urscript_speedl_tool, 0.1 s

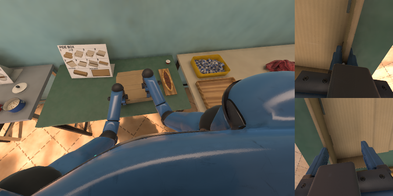R 2 722 452, 0 100 0, -16 0 99, 80. L -200 778 374, 0 100 0, 16 0 -99, 13. Base. Camera 799, 0 88 48, 100 0 0

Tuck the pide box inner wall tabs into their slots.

speedl(in_tool([-0.004, -0.005, 0.005, 0.00, 0.00, 0.00]), a=5) # right
rq_move(39) # right
speedl(in_tool([0.000, 0.000, 0.000, 0.00, 0.00, 0.00]), a=5) # left
rq_move(180) # left
set_base([0.000, 0.000, 0.00])
